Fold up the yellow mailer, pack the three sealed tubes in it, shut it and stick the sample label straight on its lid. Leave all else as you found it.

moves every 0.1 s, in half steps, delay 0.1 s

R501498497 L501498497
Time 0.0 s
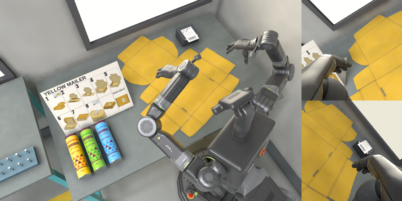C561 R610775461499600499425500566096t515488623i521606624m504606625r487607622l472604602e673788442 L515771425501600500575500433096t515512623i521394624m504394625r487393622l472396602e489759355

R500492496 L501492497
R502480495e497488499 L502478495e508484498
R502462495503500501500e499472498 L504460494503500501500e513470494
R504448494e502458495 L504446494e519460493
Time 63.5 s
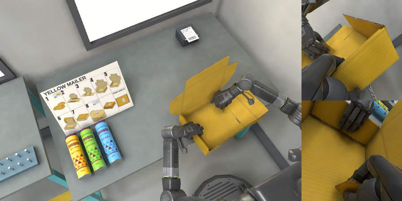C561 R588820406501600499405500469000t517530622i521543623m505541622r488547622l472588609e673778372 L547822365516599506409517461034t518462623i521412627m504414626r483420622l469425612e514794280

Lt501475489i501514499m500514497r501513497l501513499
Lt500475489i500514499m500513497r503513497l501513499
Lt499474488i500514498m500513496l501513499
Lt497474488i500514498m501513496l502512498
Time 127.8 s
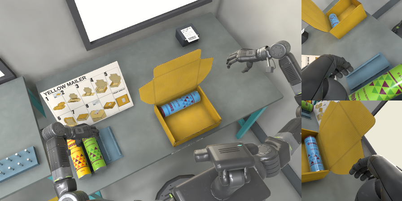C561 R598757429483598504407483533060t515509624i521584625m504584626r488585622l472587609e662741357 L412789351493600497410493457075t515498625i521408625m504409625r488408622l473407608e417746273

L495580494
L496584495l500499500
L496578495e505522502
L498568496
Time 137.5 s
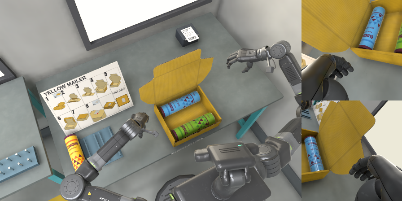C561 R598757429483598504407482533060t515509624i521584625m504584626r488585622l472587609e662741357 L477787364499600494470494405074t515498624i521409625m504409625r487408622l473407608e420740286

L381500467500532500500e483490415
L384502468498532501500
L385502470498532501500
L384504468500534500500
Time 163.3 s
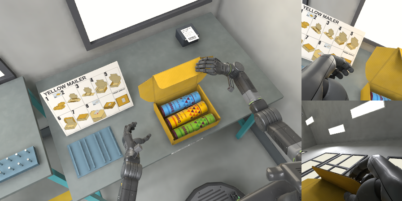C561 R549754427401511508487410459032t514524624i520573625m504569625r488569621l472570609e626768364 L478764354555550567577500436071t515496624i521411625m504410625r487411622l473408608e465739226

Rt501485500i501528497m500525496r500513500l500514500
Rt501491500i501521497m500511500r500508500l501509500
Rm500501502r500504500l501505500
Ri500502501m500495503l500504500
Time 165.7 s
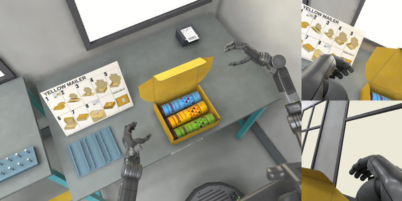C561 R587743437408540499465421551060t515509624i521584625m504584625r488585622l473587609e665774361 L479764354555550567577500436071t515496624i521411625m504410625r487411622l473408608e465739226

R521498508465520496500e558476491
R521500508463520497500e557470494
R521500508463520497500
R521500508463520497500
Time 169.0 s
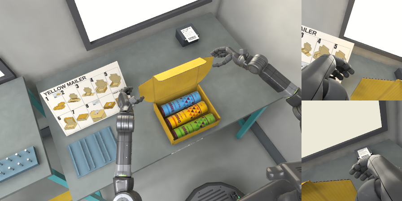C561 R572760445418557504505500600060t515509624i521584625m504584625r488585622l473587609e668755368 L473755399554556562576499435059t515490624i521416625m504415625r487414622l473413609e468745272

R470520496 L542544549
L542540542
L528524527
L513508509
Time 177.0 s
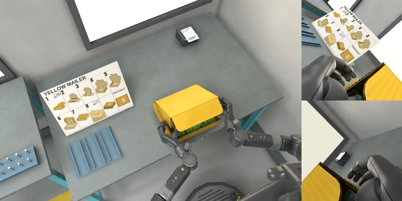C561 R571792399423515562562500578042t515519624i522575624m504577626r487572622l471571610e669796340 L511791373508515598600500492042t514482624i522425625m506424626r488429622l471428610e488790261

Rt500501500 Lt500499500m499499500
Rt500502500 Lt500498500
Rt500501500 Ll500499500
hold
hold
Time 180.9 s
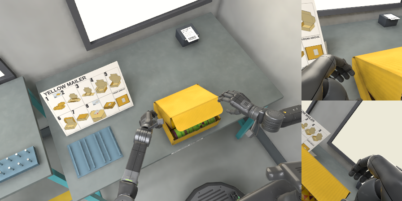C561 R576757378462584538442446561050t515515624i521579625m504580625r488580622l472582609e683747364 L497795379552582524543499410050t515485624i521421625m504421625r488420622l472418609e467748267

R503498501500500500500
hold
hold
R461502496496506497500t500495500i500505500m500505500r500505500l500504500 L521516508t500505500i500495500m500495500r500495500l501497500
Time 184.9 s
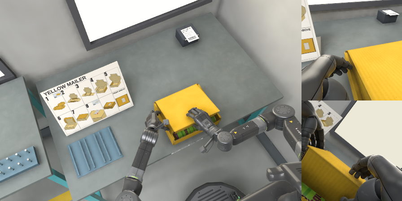C561 R544797378468584545453445569053t516515624i521583625m504583625r487591622l472588609e644769366 L504804382553581525544498410090t515507624i521401625m504401625r488400622l472401605e470753271

Rt498502500i500496500m500500501l500499500 Lt492496500
Rt498502500i500497500
Rt498502500m500501500l501500500
Rt498502500l501500500
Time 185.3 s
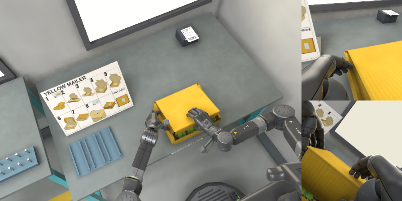C561 R544797378469584545453445569055t517513625i521583625m504584626r487591622l472588609e644769366 L504804381553581525544498410090t515506624i521401625m504401625r488400622l472401605e470753271

Rt498501500i500498500
Rm500499500l500501500
Rl499501500
hold
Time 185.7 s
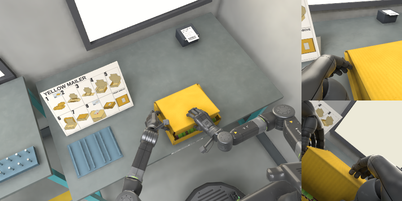C561 R544797378469584545453445569057t517511625i521583625m504584626r487591622l473588609e644769366 L504804381553581524544498410090t515506624i521401625m504401625r488400622l472401605e470753271

R502500504499500498500l500501500
R509500500488500492500 Lt491496500
R514500498477500484500
R521500497470500479500
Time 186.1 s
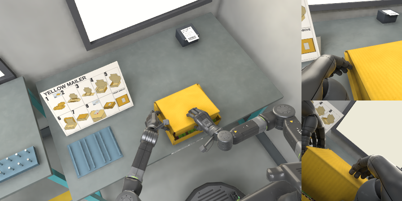C561 R545798377473588538451453573059t516510625i522584625m504585626r487591622l473589609e644767367 L504804381553581524544498410090t515506624i521401625m504401625r488400622l472401605e470753271

R521500497468498478500
R517510494471498480500e500478509
R513524490477498484500m500498499
R508534489483500488500t500493500i499506500m500503499r500497500
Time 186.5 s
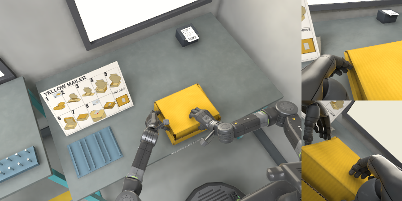C561 R548799376484596522445473579056t515513625i522582625m504585626r487591622l473589609e645764368 L504804382553581524544498410090t515506624i521401625m504401625r488400622l472401605e470753271

R507540490485500492500t500489500i499512500m500508499r500502500l500504498
R504528494490500493500i499512500m500509500r500502500
Ri500506500m500508500 Lt492495500
Ri500499500l499504499
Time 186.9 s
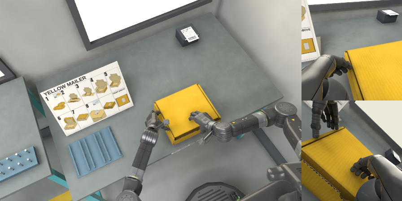C561 R550806373489598514444483581074t515503625i521594626m504592625r487592622l474590609e644765368 L504804381553581524544498410090t515506624i521401625m504401625r488400622l472401605e470753272

hold
hold
R506464513501500502500t500504500i500497500m500495501r500495500l500493501 L502468499502502504500t498493500i500505500m500505500r500504500l500504502
R513432529506502504500t500510500i500492500m500489501r500490500l500490502e516464515 L503432501503504505500t499489500i500511500m500511500r500510500l501509504
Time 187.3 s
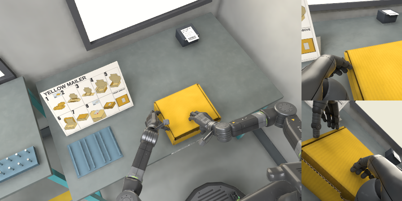C561 R550806373490599514444483581076t515502625i521592626m504595625r487592622l473593608e644765368 L504804381553581524544498410089t514505624i521401625m504401625r488400622l472401605e470753271

R526428561513504509500t500511500i500489500m500488501r500488500l500488501e540462515 L505424497504514514500t503490500i500512500m500512500r500511500l501510504
R537456584519504513500t500510500i500489500m500488500r500488500l500495500e558476506 L510458484501524522500t503490500i500511500m500512500r500511500l501511502
R545472602523504516500t500509500i500489500m500489500r500495500l500496500e570488498 L513480481500532524500t502489500i500512500m500512500r500511500l500512501
R545474607525504515500t500507499i500497499m500497499r500497500e566490496 L512486483498534525500t501489500i500512500m500512500r500512500l500511500
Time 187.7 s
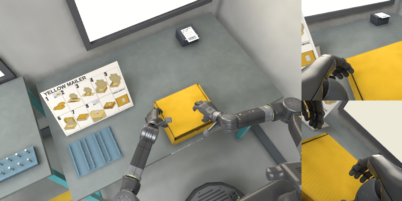C561 R554794387484596524447471580051t515514625i521580626m504581626r487578622l473581609e651759370 L505794380547586519533503406061t515492625i521415625m504415625r488413622l473414610e468748271

R544476605523506516500t500499500i500499500m500498500r500498500l500498500e561494494 L510488484498532525500t500490500i500512500m500512500r500512500l499511500
R545478607525506515500t500502500i500498500m500497500r500497500l500497500e556496492 L511488482499532527500t500491500i500505500m500505500r500511500l500504500
R548482603525506515500t501508499i500494500m500496500e551502487 L510486480499532527500t500492500i500505500m500505500r500506500l500504500
R550488598525506515500t500502500i500498500m500498500e548508484 L512486479498534525500t500497500i500503500m500503500r500504500l500503500
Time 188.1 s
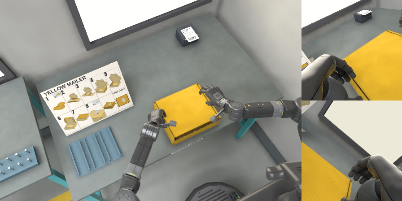C561 R564789412475588541455452575040t515519624i521575625m504575626r487575622l473578609e666758368 L507791376532594508508506400036t515479625i521427625m504427625r488429622l473425609e468744272

R558502596525506517500t500507499i500496499m500497499e545516479 L513486481498534525500t500501500i500501500m500501500
R564516594527506516500t499497500i500501500m499500500e542526476 L513488481498534525500t500494499i500504500m500502500
R564522596527506516500e533532476 L512486483498532525500t500498500i500501500m500501500
R562526595527506516500m500501500e518540476 L513490481498532525500t500495499i500503499
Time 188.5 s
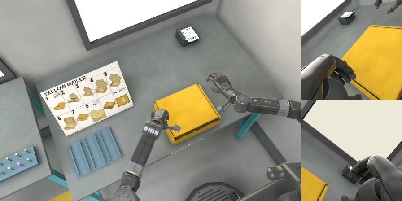C561 R575791432468576557464435567037t515521624i521573625m504574625r487575622l473577609e674762364 L508789372516599502484504401029t515475624i521431626m504430625r488430622l472428609e468740273

R553528590529508515500e501550478 L513486481498532525500t500501500i500499500
R539534579529508515500 L511488482500530524500i500499500
R507548552532508516500 L508492488499520516500
R480556527534510515500
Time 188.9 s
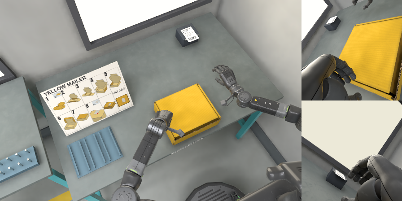C561 R583797449464560572474420554039t515520624i521574625m504574625r487575622l473577609e671773359 L510787369501600500465500406029t515475624i521431625m504431625r488430622l472428609e468738274

R472544506525506511500
hold
R499496498
hold
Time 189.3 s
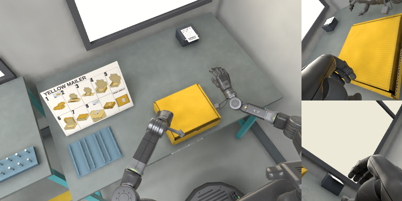C561 R579803451464550579479413546039t515520624i521574625m504574625r487575622l473577609e663781357 L510788369500600499464499407029t515475624i521431625m504431625r488430622l472428609e468738275

hold
hold
hold
B506499500
B516496500
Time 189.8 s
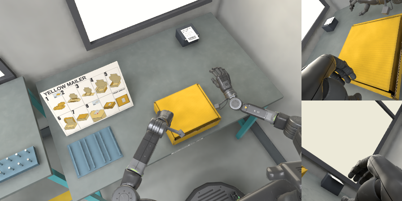C561 R579803451464550579479413545039t515520624i521574625m504574625r487575622l473577609e664781356 L510787369500600499464499407029t515475624i521431625m504431625r488430622l472428609e468738275

R499500503 B528493501
B539490501
B548488501
B555486500
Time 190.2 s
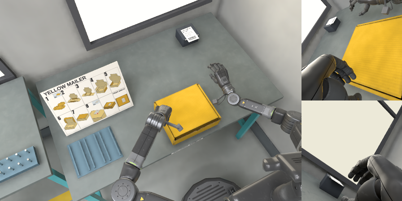C561 R577802463464550579479413545039t515520624i521574625m504574625r487575622l473577609e660781372 L508787381500600499465500406029t515475624i521431625m504431625r488430622l472428609e465738290

B558486501
B559486501
B558486501
B554486501
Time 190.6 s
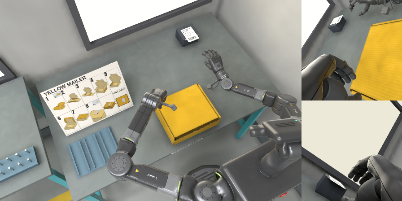C561 R572803485463550578479413546039t515520624i521574625m504574625r487575622l473577609e656781391 L503788403500600499465499406029t515475624i521431625m504431625r488430622l472428609e462738308

B547488501
B539490501
B528493500
B517496500
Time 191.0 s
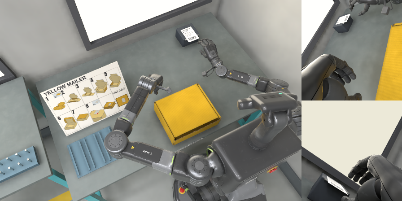C561 R568803506463550578479413546039t515520624i521574625m504574625r487575622l473577609e653781411 L499788423500600499465499406029t515475624i521431625m504431625r488430622l472428609e458738328

hold
hold
hold
hold
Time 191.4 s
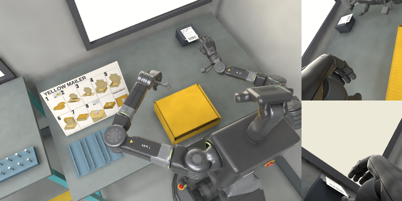C561 R567802509463550579479413545039t515520624i521574625m504574625r487575622l473577609e652781415 L498787427500600499465499406029t515475624i521431625m504431625r488430622l472428609e457738332

hold
hold
hold
hold
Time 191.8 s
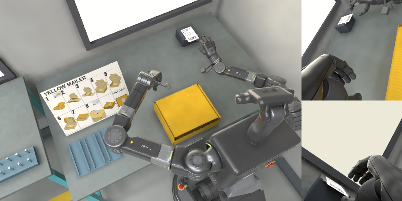C561 R567803509463550578479413545039t515520624i521574625m504574625r487575622l473577609e651781416 L498788427501600499465499406029t515475624i521431625m504431625r488430622l472428609e457738333

hold
hold
hold
R491522524
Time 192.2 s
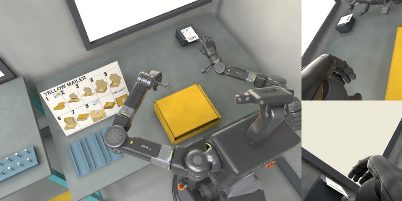C561 R567803509463550578479413545039t515520624i521574625m504574625r487575622l473577609e652781416 L498787427500600499465499406029t515475624i521431625m504431625r488430622l472428609e457738332

R483542548500502500500
R476538557
R477518550
R479504545
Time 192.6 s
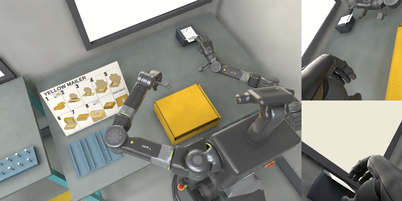C561 R564809517464550579479413546039t515520624i521574625m504574625r487575622l473577609e641781417 L498788427500600499465499406029t515475624i521431625m504431625r488430622l472428609e457738333

R483502539
R489498525
hold
hold
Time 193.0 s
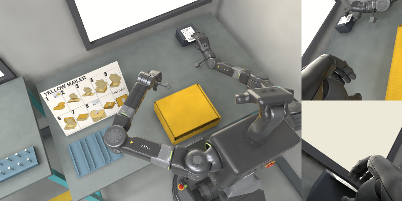C561 R560810525464550579479413545039t515520624i521574625m504574625r487575622l473577609e629777420 L498788427500600499465499406029t515475624i521431625m504431625r488430622l472428609e457738332

hold
hold
Rt500502500i500498500m500498500r500497500l500498500
Rt500504500i500495500m500496500r500495500l500496500
Rm500496500r500495500l500496500
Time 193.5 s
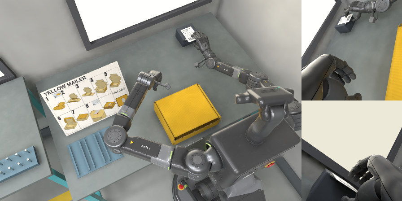C561 R560810525464550579479413546038t515520624i521573625m504574625r487573622l473576609e629778420 L498788427500600499465499406029t515475624i521431625m504431625r488430622l472428609e457738332

Rt500504500i500495500m500496500r500494500l500496500
Ri500495500m500496500r500494500l500495500
Rt500503500m500496500r500494500
Rt500503500i500495500m500496500r500494500l500495500
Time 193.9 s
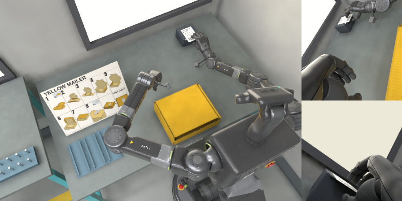C561 R560810525464550579479413546027t515525624i521567625m504568625r487566622l473571609e629778420 L498788427501600499465499406029t515475624i521431625m504431625r488430622l472428609e457738332

Rt500503500i500495500m500496500r500494500l500495500
Rt500503500i500495500m500496500r500494500l500495500
Rt500503500i500495500m500496500r500494500l500495500
Rt500504500i501495500m500495500r500494500l500495500
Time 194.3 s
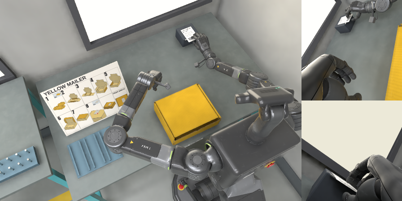C561 R560810525464550579479413546018t515528624i520560625m504563625r487558622l473564609e629778420 L498788427501600499465499406029t515475624i521431625m504431625r488430622l472428609e457738332

Rt500504500i501495500m500496500r500494500l500495500
Rt500504500i500495500m500495500r500495500l500495500
Rt500504500i500495500m500495500l500495500
Rt500504500i500494500m500495500r500499499l500495500
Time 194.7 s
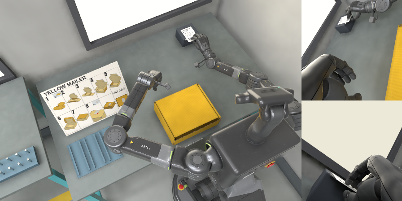C561 R560810525464550579479413546009t515532624i521555626m504558625r487553622l473559609e629778420 L498788427501600499465499406029t515475624i521431625m504431625r488430622l472428609e457738332

Rt500504500i500499499m500495500l500495500
Rt500504500i500500499m500495500
Rt500504500
Rt500505500m500500499
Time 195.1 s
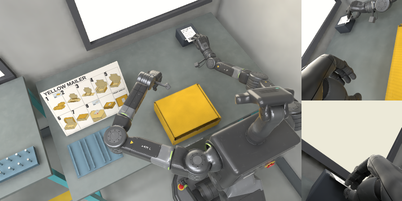C561 R560810525464550579479413545002t515536624i521554625m504554626r487552621l472553609e629777420 L498787427500600499465499406029t515475624i521431625m504431625r488430622l472428609e457738332

R502500499t500506500m500500499
Rt500504498i499498499m500497498l500497500
Rt501508497i499495498m500494498r500499500
Rt501509496i499494498
Rt501511497l500498500
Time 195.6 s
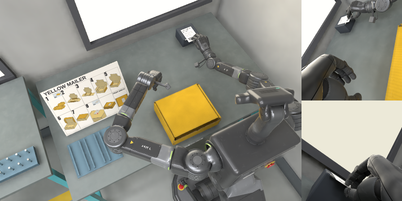C561 R560810525464550579479413545001t515537624i521554625m504554625r487552621l472551610e629778420 L498788427501600499465499406029t515475624i521431625m504431625r488430622l472428609e457738332

R502498499t501512496i500495498m501494498r500499500
R504486498t501512496i500494498r501498499
R503470496t501513496m501493498
R505456496t501513495i499493497m500493497
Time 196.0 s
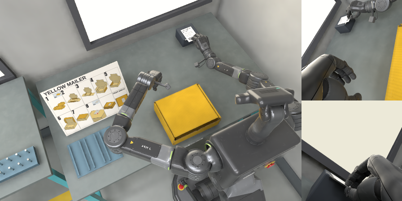C561 R560809525464550579479413545000t515540624i521553625m504553626r487552622l472549610e629777420 L498788427501600499465499406029t515475624i521431625m504431625r488430622l472428609e457738332

R506444493t501513495i499492497
R507436490t501514494i499491496
R504432489e536488505
R503430488500502500500e533484509
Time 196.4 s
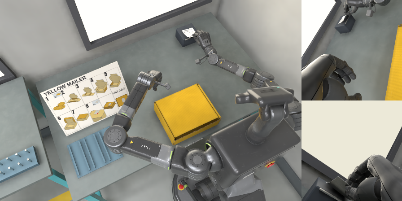C561 R561798524464550579479413546000t515541623i520553625m504551625r488550621l472549610e638777421 L498787427500600499465499406029t515475624i521431625m504431625r488430622l472428609e457738332

R494430483
R475442456
R456456430503498501500
R448476407504498503500e508514489
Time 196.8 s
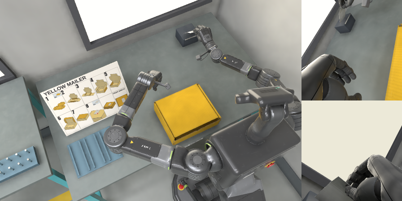C561 R559787520465550579480414546000t515541623i520552625m504551625r488550621l472549610e642775422 L498788427500600499465499406029t515475624i521431625m504431625r488430622l472428609e457738332

R455490404505500502500
R460498400505500502500
R459502398506498504500
R460500400506498504500
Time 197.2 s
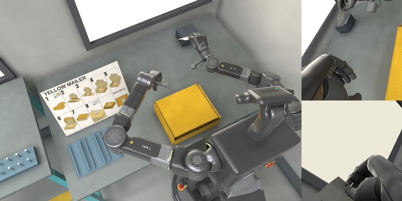C561 R549784499464547580481412543000t515541623i520552625m504551625r488550621l472549610e643780417 L498788427501600499465499406029t515475624i521431625m504431625r488430622l472428609e457738332

R457500399506498504500e484528479
R460498400508500503500e480526481
R460498400
R457500399505500502500t501513495i500490496m501494497
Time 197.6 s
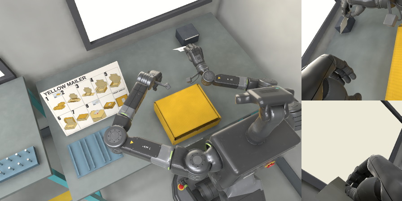C561 R542784481462543582482410539000t515541623i520552625m504551625r488550621l472549610e641785414 L498787427501600499465499406029t515475624i521431625m504431625r488430622l472428609e457738332

R455498399506498504500
R457500399506498504500e461530472
R460500404505498502500e460524475
R475500437
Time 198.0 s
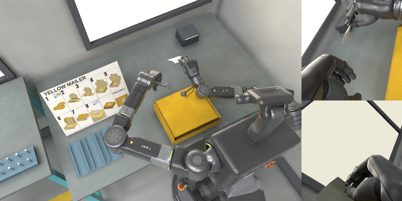C561 R531784459461539583484408535000t515541623i521552625m504551625r488550621l472549610e632793407 L498788427501600499465499406029t515475624i521431625m504431625r488430622l472428609e457738333

R490498474503500501500
hold
R503500501
hold
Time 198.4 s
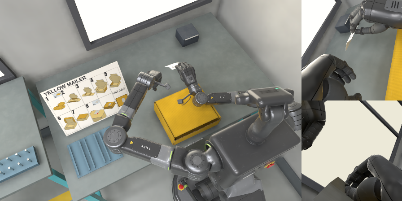C561 R529784453461537584484407534000t515541623i521552625m504551625r488550621l472549610e631794406 L498788427501600499465499406029t515475624i521431625m504431625r488430622l472428609e457738333

hold
hold
hold
R504498500
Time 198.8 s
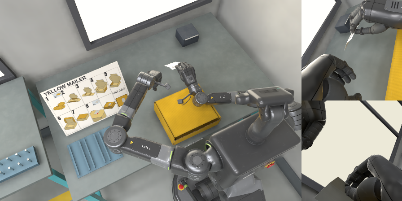C561 R529784453460537584484407534000t515541623i521552625m504551625r488550621l472549610e631794406 L498788427501600499465499406029t515475624i521431625m504431625r488430622l472428609e457738333

hold
hold
hold
B497501500
B488503500
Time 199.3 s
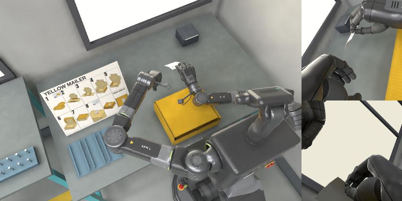C561 R529784453460537584484407534000t515541623i521552625m504551625r488550621l472549610e631794406 L498788427501600499465499406029t515475624i521431625m504431625r488430622l472428609e457738333

B475506500
Rt501512495 B462509499
B452512499
B444514499
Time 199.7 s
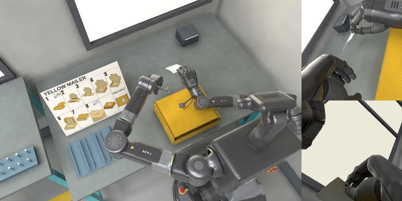C561 R532784442460538584484407534000t515541623i521552625m504551625r488550621l472549610e634794392 L501788416501600499465499406029t515475624i521431625m504431625r488430622l472428609e459738318

B438516499
B435516499
R500498500 B437516499
B441515500
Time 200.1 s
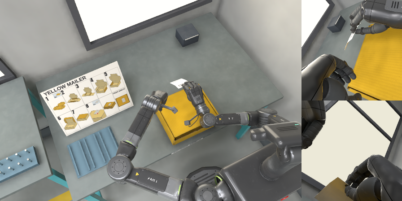C561 R536784419461537584484407534000t515541623i521552625m504551625r488550621l472549610e638794372 L505787393501600499465499406029t515475624i521431625m504431625r488430622l472428609e463738299

B449513499
B459510499
B471507499
B484504500
